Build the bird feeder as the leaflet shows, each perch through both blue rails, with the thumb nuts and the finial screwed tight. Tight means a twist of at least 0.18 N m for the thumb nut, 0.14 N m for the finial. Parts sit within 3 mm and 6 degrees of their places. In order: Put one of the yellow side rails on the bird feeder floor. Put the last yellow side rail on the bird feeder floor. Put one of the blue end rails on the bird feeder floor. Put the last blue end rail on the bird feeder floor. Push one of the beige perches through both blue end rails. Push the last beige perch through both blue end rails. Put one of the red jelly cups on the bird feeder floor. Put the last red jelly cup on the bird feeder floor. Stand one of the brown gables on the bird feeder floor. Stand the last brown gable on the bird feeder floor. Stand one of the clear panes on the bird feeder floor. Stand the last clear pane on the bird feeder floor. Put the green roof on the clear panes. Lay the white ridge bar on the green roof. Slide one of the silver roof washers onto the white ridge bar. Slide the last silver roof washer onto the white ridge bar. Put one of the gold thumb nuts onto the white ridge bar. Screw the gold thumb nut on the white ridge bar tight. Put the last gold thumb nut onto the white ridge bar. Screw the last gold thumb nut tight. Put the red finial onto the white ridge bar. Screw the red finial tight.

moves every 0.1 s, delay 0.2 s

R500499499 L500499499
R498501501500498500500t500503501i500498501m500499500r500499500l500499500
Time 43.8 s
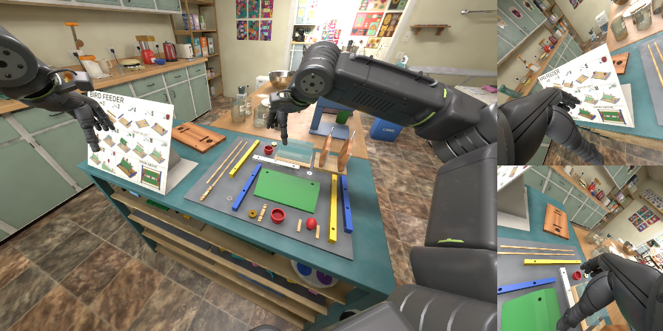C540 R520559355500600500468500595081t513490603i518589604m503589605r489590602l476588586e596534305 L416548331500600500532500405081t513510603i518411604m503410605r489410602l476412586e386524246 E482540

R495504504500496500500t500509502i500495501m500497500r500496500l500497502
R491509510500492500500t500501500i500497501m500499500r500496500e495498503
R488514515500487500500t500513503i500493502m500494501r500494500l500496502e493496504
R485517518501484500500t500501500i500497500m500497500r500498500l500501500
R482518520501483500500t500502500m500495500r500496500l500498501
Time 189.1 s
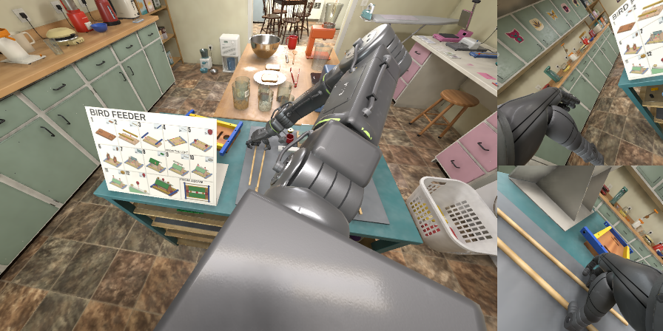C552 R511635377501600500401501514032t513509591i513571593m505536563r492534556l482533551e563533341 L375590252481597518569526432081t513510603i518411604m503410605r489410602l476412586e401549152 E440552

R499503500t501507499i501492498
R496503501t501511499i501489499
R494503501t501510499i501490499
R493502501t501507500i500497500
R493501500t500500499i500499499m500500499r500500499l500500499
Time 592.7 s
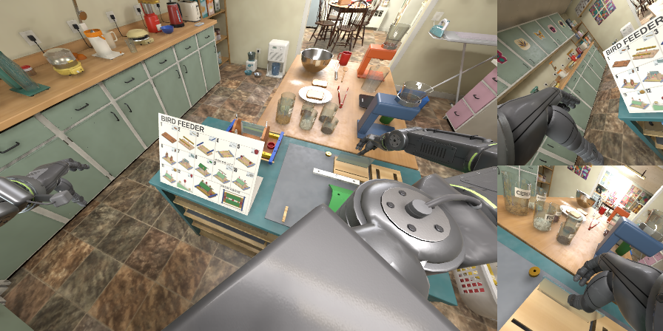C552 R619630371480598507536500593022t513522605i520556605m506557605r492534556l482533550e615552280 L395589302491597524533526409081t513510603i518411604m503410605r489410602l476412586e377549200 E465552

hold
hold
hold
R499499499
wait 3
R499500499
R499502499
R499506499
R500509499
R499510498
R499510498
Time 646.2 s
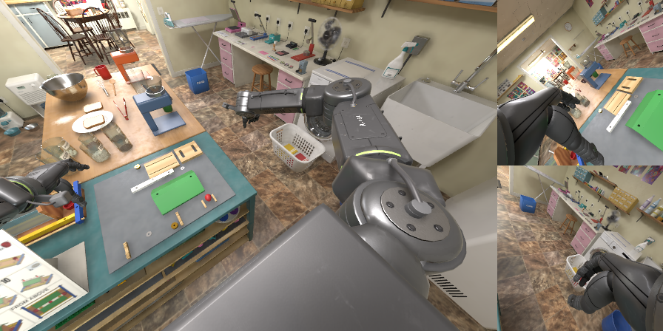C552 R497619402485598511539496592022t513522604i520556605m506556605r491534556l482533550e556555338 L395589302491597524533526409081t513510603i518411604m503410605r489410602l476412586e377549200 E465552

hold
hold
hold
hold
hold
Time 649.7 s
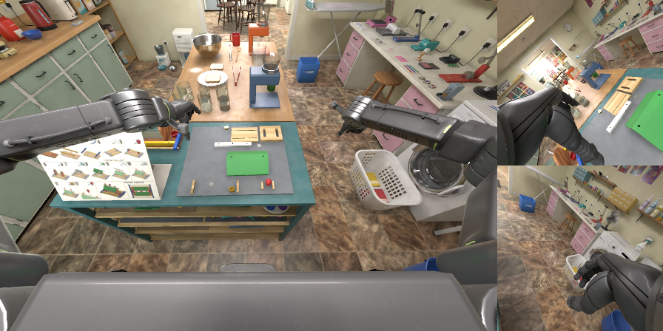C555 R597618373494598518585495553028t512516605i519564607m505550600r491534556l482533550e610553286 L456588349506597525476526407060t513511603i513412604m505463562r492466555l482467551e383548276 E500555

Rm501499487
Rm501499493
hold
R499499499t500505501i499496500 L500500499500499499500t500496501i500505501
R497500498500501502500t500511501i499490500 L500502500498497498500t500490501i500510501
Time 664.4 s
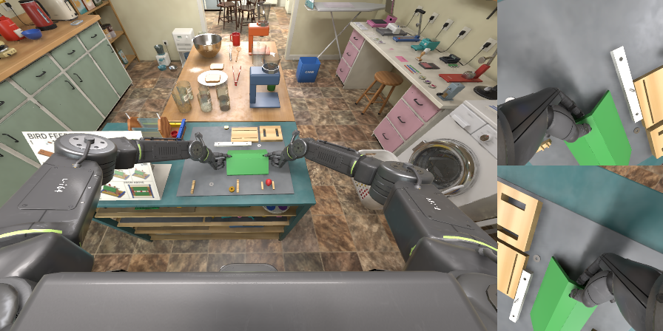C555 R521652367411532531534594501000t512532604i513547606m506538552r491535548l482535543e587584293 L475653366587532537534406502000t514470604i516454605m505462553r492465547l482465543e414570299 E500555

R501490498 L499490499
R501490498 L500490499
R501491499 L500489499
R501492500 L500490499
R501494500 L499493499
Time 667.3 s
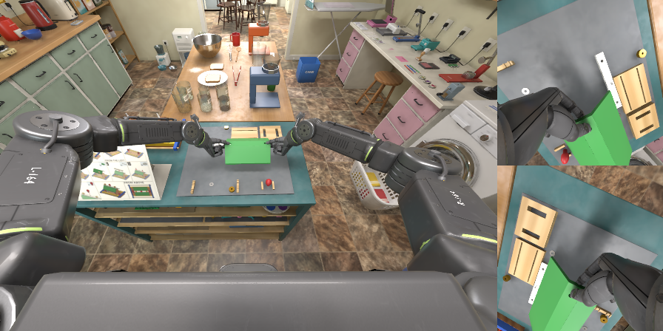C555 R522632370411534531534594497000t512531604i513547606m506538552r491536547l482535543e592575295 L476633369587533535534406505000t514470604i516454606m505462553r491464547l482465543e410556300 E500555

R503478507499501500500 L501478508499501500500
R503478507498501500500 L501478508499500500500
R503478507 L501478509499500500500
R503479507e495488507 L501478509499501500500
R502480507499501499500 L501478510499501500500
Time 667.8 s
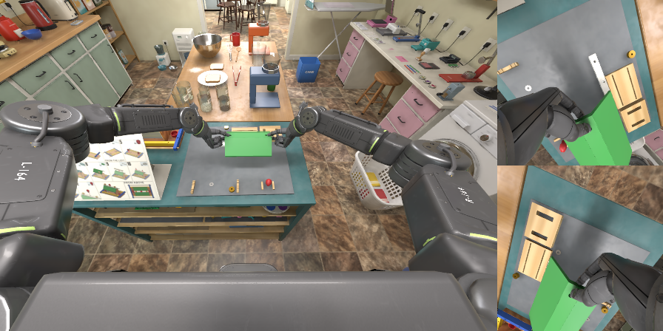C555 R523623373411534531534594495000t512531604i513547606m506538552r491536547l482535543e592571297 L476624372588534533534406507000t514470604i516454606m505462553r491464547l482465543e411552301 E500555

R502480507t504518493 L500478510
R502479507498501499500 L500478509498500500500
R502479507498500500500 L499479508
R503479507 L499479506
R502482506499500500500 L499482505499500500500
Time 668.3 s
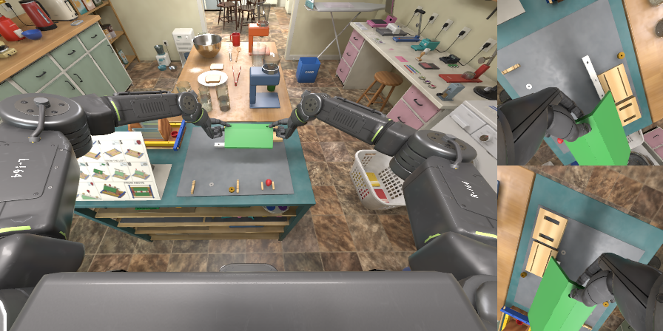C555 R523615376412535531535593493000t513531604i513547606m506538552r491536547l482535543e591566299 L477615377588535532534406509000t514470604i516454606m505462553r491464547l482465543e413550302 E500555

R501486504 L500485503
R501492501
L499495500
hold
hold
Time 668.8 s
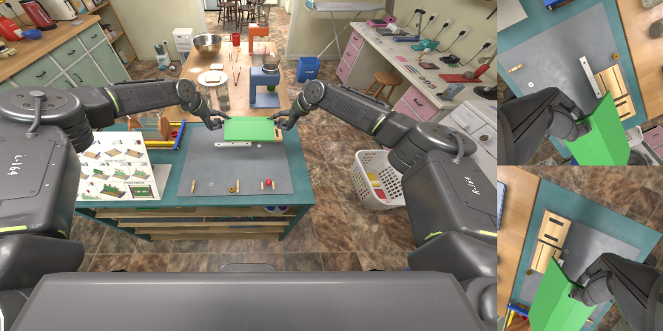C555 R524608379412536531535593491000t513531604i513547606m506538552r491536547l482535543e589563300 L477608379588535531534406510000t514470604i516454606m505462553r491464547l482465543e415547303 E500555

L499499498
hold
B501504500
Li501519491 B503510500
R499499499 B505518500
B506525500
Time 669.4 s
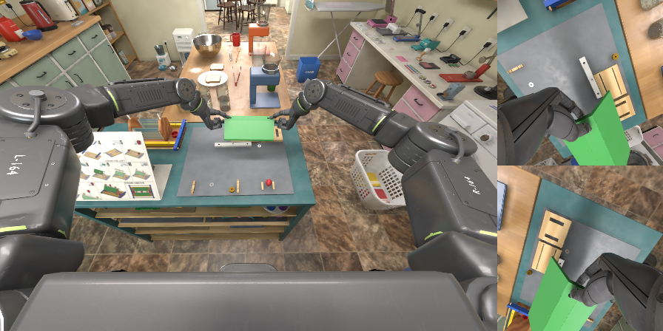C555 R523608379412535531534593491000t513531604i513547606m506538552r491536547l482535543e589563301 L477608380588535531534406510000t514470604i516454606m505462553r491464547l482465543e414547303 E500555

B508532500
B510538500
B512545499
B513550499
B514555500
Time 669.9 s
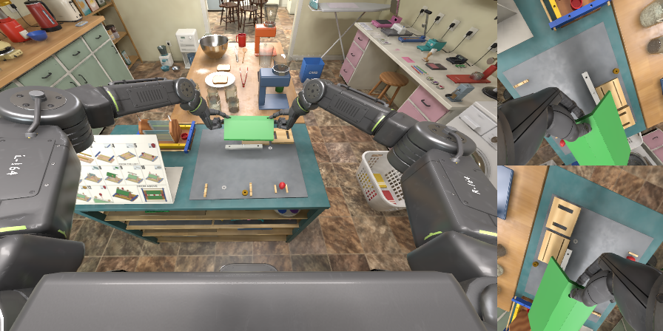C555 R523608380412536531534593491000t513531604i513547606m506538552r491536547l482535543e591563300 L477608380588535531534406510000t515470604i516454606m505462553r491464547l482465543e416547302 E500555

B515559500
B516562500
Rt502518493 B516565500
B517567500
B518568499
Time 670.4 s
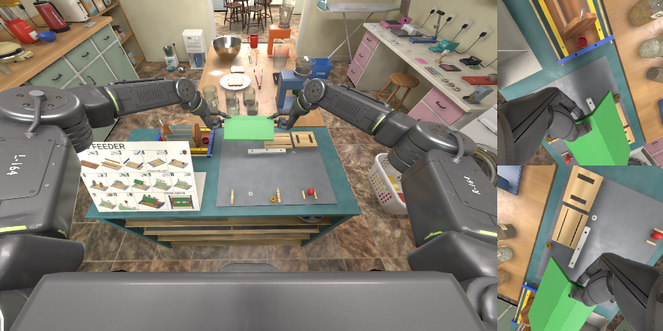C555 R523608380412536531535593491000t513531604i513547606m506538552r491536547l482535543e592563300 L477608380588535531534406510000t515470604i516454606m505462553r491464547l482465543e418547302 E500555

B518568499
B517567500
B517566500
B516564500
B516560499
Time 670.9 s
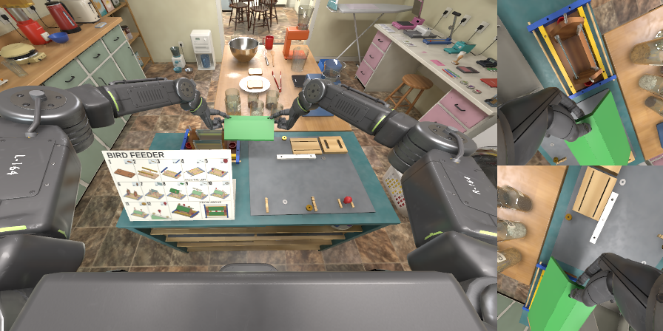C555 R524608379412536531535593491000t513531604i513547606m506538552r491536547l482535543e593563299 L477608380588535531534406510000t515470604i516454606m505462553r491464547l482465543e419547302 E500555

B515556499
B513552500
B512547500
B511541500
B509535500
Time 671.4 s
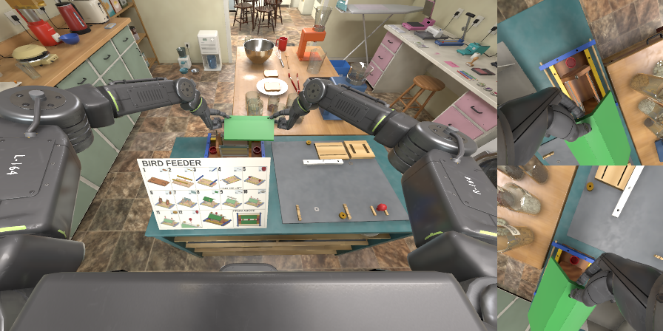C555 R524608379412536531535593491000t513531604i513547606m506538552r491536547l482535543e592563300 L478608379588535531533406510000t515470604i516454606m505462553r491464547l482465543e418547302 E500555

B507528500
B505521500
B503514500
Lt504483494i501519491
hold
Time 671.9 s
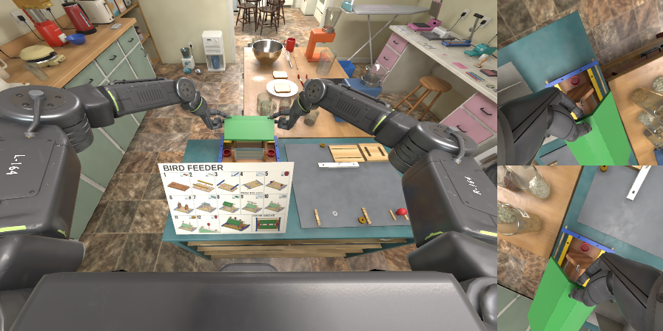C555 R524608379412536531535593491000t513531604i513547606m506538552r491536547l482535543e591563300 L478608379588535531533406510000t515470604i516454606m505462553r491464547l482465543e416547302 E500555

hold
hold
hold
Lt504483493i503518492
hold
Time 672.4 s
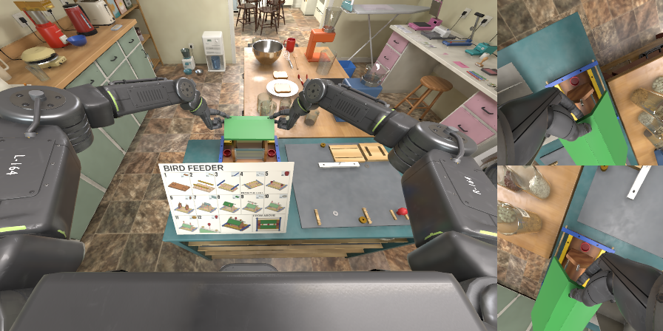C555 R523608379412536531534593491000t513531605i513547606m506538552r491536547l482535543e588563301 L477608380588535531534406510000t515470605i514454605m505462552r491464547l482465543e414547303 E500555

hold
hold
R501501498 L501501498t502483494
R500504499501500500500 L500503498501500500500
R500507499502499500500 L500507498502499500500
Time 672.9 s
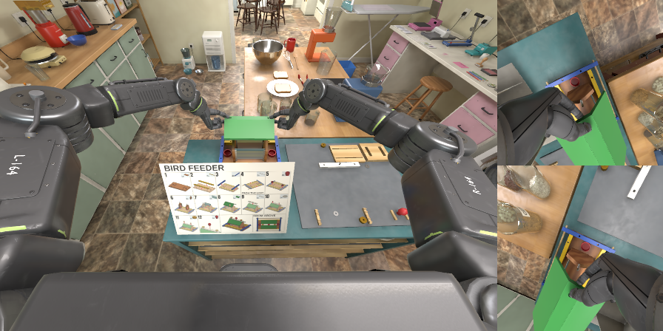C555 R524608379412536531535593491000t514531605i513547606m506538552r491536547l482535543e589563301 L477608380588535531534406510000t516469604i514454605m505462552r491464547l482465543e415547303 E500555

R500509498503499500500 L500510498503499500500
R500510498503499500500 L501511498503499500500
R501512498503499500500 L501511497503499500500
R501512499504499500500 L501511496503499500500t501484493i504519491
R501511499504499500500 L501512496504499500500
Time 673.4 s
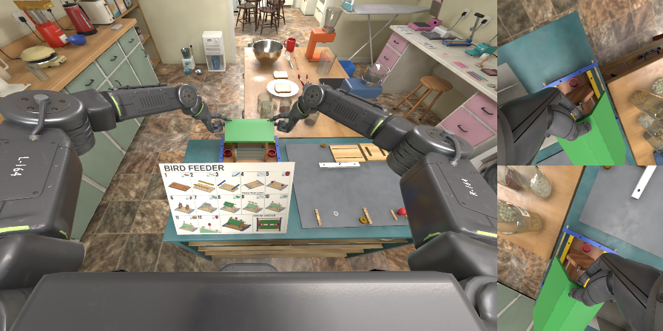C555 R524612379411535531534594494000t514532604i513547606m506538552r491536547l482535543e589565300 L478612380588534533533406508000t515469605i513454606m505462552r491464547l482465543e414549303 E500555

R501511499504500499500t500517493 L501512497504499500500
R501511498503500499500 L501512497
R501510498 L501510498
R501509498 L501509498501500500500
R501508499 L500508499t500484494
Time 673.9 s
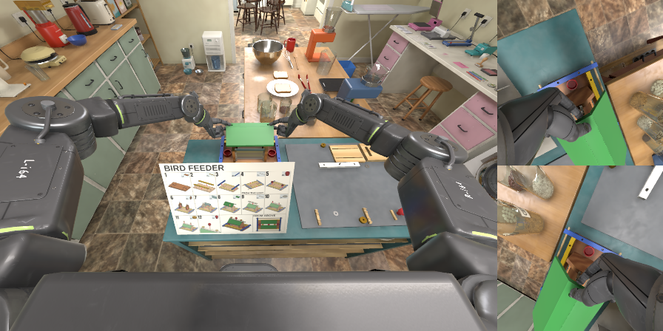C555 R524617380411533532535594499000t514532604i513547606m506538552r491536547l482535543e589568299 L478618379588532536533406504000t515469604i514454605m505462552r491464547l482465543e414551302 E500555

R500507499 L499508498
R500507498 L499508498
R500507498 L499508498
R500508498 L499507499
R500508499 L499506499
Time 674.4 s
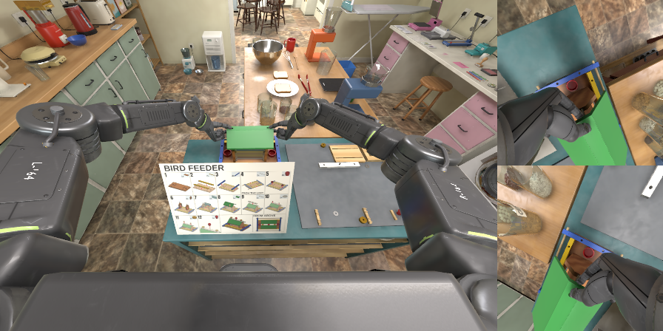C555 R524621380411533532535594499000t513532604i513547606m506538552r491536547l482535543e589570299 L478622379588532536533406503000t514469604i514454605m505462552r491464547l482465543e414554303 E500555

R500506499 L499505499
R500504499 L500504498
L500502498
hold
hold
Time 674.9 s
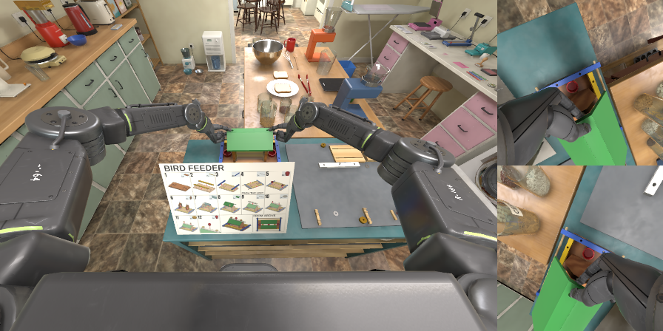C555 R524624380411533532535594499000t513532604i513547606m506538552r491536547l482535543e588572299 L478625379588532536533406503000t514469604i514454605m505462552r491464547l482465543e415557303 E500555

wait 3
Lt499484494
hold
hold
R500499498501499500500t499517493
R500500498 L500500498501500501500
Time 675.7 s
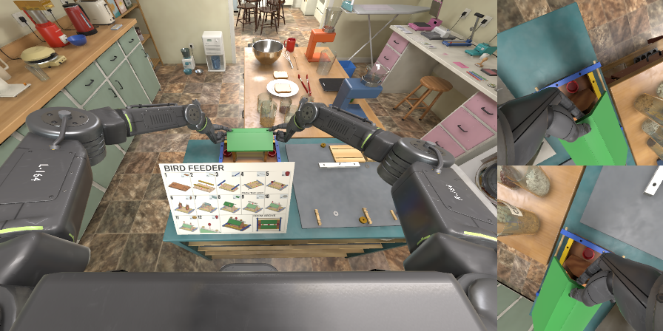C555 R524624380411533532535594499000t513532604i513547606m506538552r491536547l482535543e588572299 L478625379588532536533406503000t514469604i514454605m505462552r491464547l482465543e415557303 E500555

R500501498501500500500
R500501499502500500500 L500501498502500500500
R500501499 L499501498502500500500
R501501499502500500500 L499501498502500500500
R501501498502500500500 L499500498502500500500
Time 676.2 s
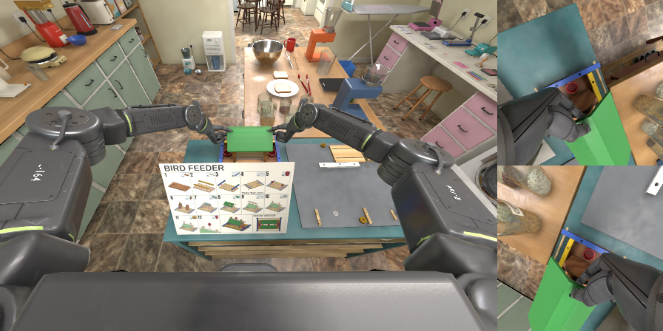C555 R524625380411533532535594501000t512532604i513547606m506538552r491536547l482535543e588572299 L478625379588532537533406501000t513469604i514454605m505462552r491464547l482465543e415557303 E500555

R501501498502500500500 L499500498502500500500
L499501498
R501501498t502516493 L500502499
R500501498
R500501498 L500501499
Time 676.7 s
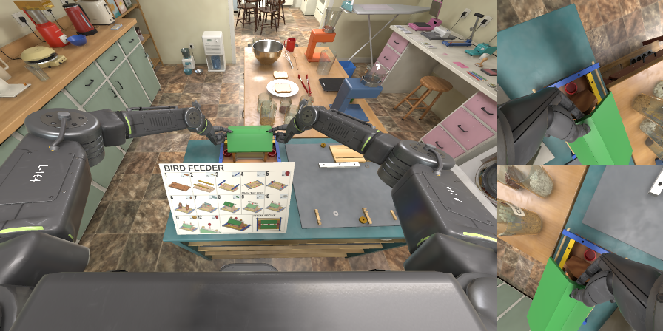C555 R524626380411532532534594503000t511532604i513547606m506538552r491536547l482535543e588573298 L478626379588531537533406499000t512469604i514454605m505462552r491464547l482465543e414557302 E500555

R500501498
L499501498
R500501498 L500501498
R500501499 L500501498
R500501499 L500501498
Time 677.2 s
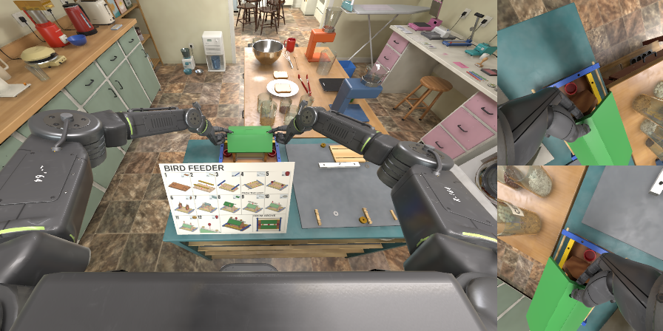C555 R524627380411532533534594503000t511532604i513547606m506538552r491536547l482535543e588574298 L478627379588530537533406499000t512469604i514454605m505462552r491464547l482465543e415558302 E500555

R500501498 L500502499
Rt503516494i504481491
R501500498 L500501498
hold
hold
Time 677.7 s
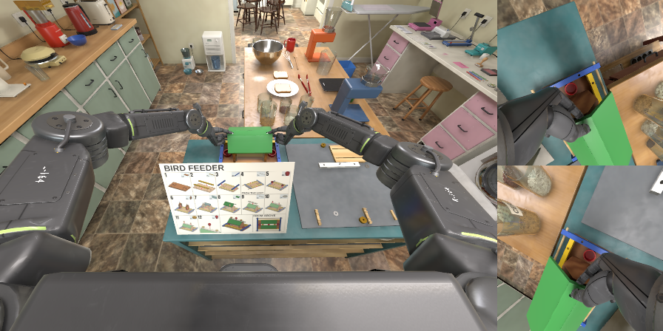C555 R524628380411532533534594503000t512532604i513547606m506538552r491536547l482535543e588574298 L478628379588531537533406499000t512469604i514454605m505462552r491464547l482465543e415559302 E500555

R500499498
hold
hold
hold
Lt503484495i504519491
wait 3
R500500499 L500500498
